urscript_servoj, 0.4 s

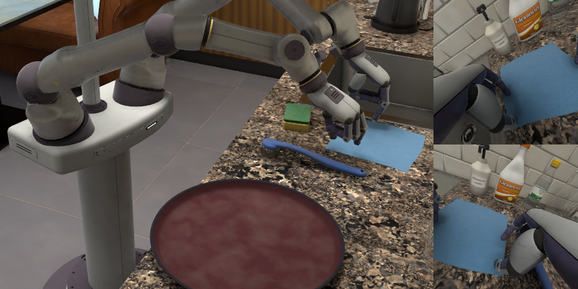R joints -30 67 47 -41 40 58, 733 93 36, 7 25 -97, 100 -8 5, 19, tips 16 22 137, 25 80 138, 5 36 98, -11 31 88. L joints -6 45 70 -44 37 46, 715 261 33, -1 -10 -99, -96 -28 3, 20, tips 17 -22 137, 25 -80 138, 5 -36 98, -11 -30 88. Camera 1149 -1034 694, -49 71 -51, 81 59 4
servoj([-0.5316, 1.1662, 0.8117, -0.7187, 0.7051, 1.0096]) # right
rq_move(209) # right
set_thumb([0.016, 0.022, 0.137]) # right
set_index([0.025, 0.080, 0.138]) # right
set_middle([0.005, 0.036, 0.098]) # right
set_ring([-0.011, 0.031, 0.088]) # right
servoj([-0.0988, 0.7836, 1.2288, -0.7606, 0.6465, 0.8083]) # left
rq_move(207) # left
set_thumb([0.017, -0.022, 0.137]) # left
set_index([0.025, -0.080, 0.138]) # left
set_middle([0.005, -0.036, 0.098]) # left
set_ring([-0.011, -0.030, 0.088]) # left

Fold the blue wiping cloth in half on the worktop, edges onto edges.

servoj([-0.5193, 1.1660, 0.8796, -0.7623, 0.6448, 1.0553]) # right
rq_move(208) # right
set_ring([-0.011, 0.030, 0.088]) # right
servoj([-0.0849, 0.7969, 1.2752, -0.8140, 0.5955, 0.8659]) # left
set_index([0.025, -0.080, 0.139]) # left
set_middle([0.005, -0.037, 0.098]) # left
